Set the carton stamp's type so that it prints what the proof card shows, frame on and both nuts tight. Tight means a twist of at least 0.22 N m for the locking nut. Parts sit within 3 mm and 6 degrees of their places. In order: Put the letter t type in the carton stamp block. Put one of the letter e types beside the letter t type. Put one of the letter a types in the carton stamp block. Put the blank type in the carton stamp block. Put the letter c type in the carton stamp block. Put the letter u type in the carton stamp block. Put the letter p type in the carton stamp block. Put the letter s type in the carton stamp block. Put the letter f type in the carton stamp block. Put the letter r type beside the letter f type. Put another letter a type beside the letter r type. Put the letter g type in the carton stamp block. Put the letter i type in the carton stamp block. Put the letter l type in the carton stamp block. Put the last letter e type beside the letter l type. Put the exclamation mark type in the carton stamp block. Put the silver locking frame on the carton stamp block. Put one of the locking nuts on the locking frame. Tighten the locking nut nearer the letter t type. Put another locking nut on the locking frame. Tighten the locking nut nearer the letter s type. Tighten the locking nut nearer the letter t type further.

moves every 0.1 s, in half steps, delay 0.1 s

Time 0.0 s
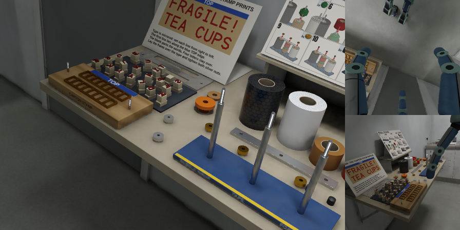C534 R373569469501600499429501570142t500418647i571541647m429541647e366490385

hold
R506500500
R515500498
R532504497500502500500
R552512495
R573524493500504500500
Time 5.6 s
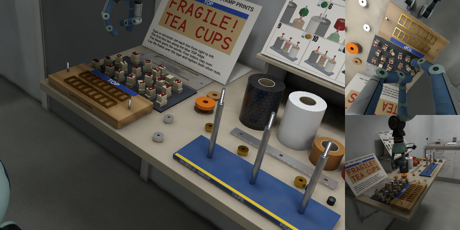C534 R484599490500600500426500567034t500516622i525514648m475514648e432498432

R516510517500528500500t500510486m502499499
R523520526500542500500t500506491
R531532535500554500500t500502494
R536542538498564499500t500500496
R540550542498570499500t500500496
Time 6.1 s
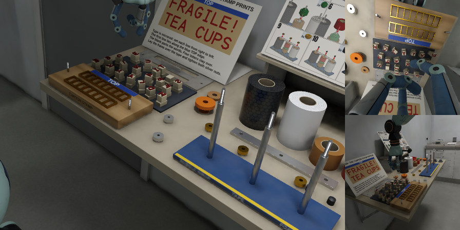C534 R490605496500600500455500589038t500527605i523513646m477513647e437502438

R541556544500572500500t500500496
R541558544501572498500t500500496
R540558542501572498500
R540556542501572498500
R538554541501568498500
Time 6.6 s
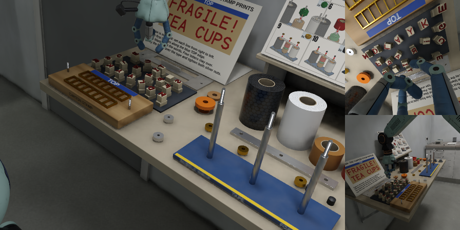C534 R501620508500600498520502598038t500527599i523513646m477513647e449515451

R533548535501558498500
R527540527501548498500t500500501
R517528518501534498500t500501502
R511518512501520498500
R505506506503508499500t500501502
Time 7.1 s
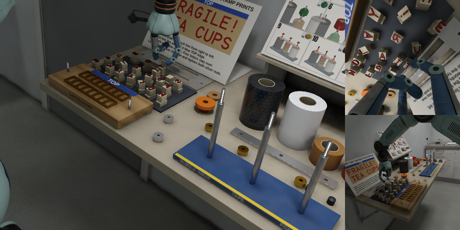C534 R508630515500600497561502579038t500528601i523513646m477513647e456528459

hold
R500500500t500500501
R500500500500500500500
hold
R499504502500502500500
R501510504
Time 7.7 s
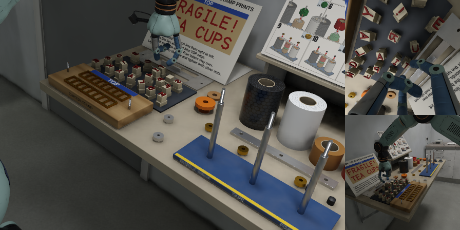C534 R509631516501600498563501578038t500528602i523513646m477513647e457528459

R501518504
R500522500
R501522498
R501522498
R500516500
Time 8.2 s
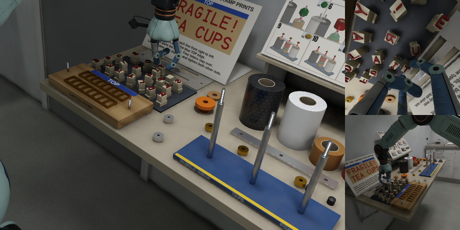C534 R509635516501600498563501577038t500528602i523513646m477513647e458531461

R500510500
hold
R500502500
hold
hold
Ri492495500m508495500
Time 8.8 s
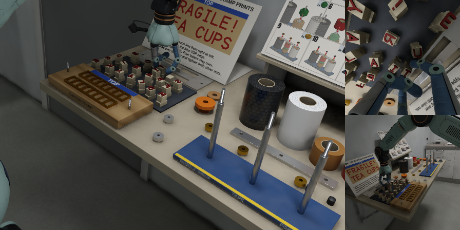C534 R509638516501600498563501577038t500528602i523513646m477513647e458532461

hold
Rm507496500
hold
Ri496498500m504499499
Ri494498499m505498499
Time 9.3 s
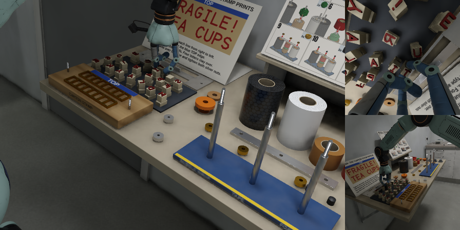C534 R509638516501600498563501577029t500528602i517509647m483509647e458532461

Ri492498499m507498498
Ri491498497m508498497
Ri490498496m509498496
Ri489498495m510498496
hold
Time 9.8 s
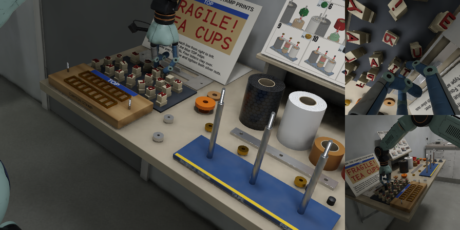C534 R509638516501600498563501577027t500528602i516508647m484508647e458532461

R500500500
hold
R500492500
R500484500
R500472500
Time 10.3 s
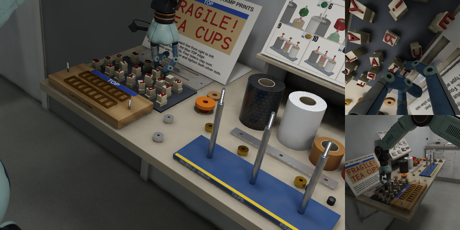C534 R509637516501600498563501577027t500528602i515508647m484508647e458531461

R500464500
R498458499500504500500
R494458494498508499500
R483466474496524501500
R470474453492542498500
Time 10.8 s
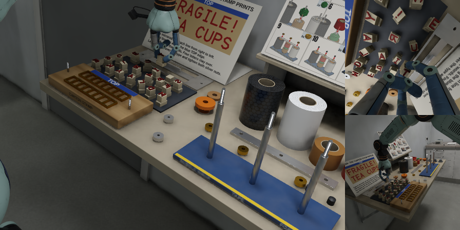C534 R508627515501600498567501574026t500528602i515508647m484508647e456527459

R455484430489562495500
R444494411488580492500
R435498398486590490500
R433500398487592488500
R433500398488592484500
